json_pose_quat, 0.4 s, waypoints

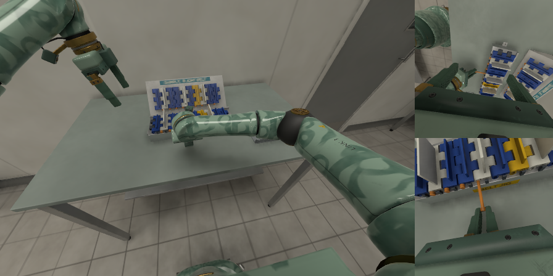R 589 -14 903, 57 2 -82, 2 -100 -1, 10. L 617 175 1128, 0 -21 -98, 100 0 1, 110. Base. Head -11 46. Camera 158 -16 1343, 68 -14 -72, -20 -98 0
{"right": {"position": [0.589, -0.014, 0.903], "rotation": [0.007, -0.954, -0.007, -0.300], "gripper": 0.010}, "left": {"position": [0.617, 0.175, 1.128], "rotation": [0.075, 0.704, 0.702, -0.071], "gripper": 0.110}, "base": [0.000, 0.000, 0.000], "head": [-0.199, 0.800]}

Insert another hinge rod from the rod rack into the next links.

{"right": {"position": [0.626, -0.014, 0.903], "rotation": [0.007, -0.953, -0.007, -0.302], "gripper": 0.000}, "head": [-0.196, 0.800]}
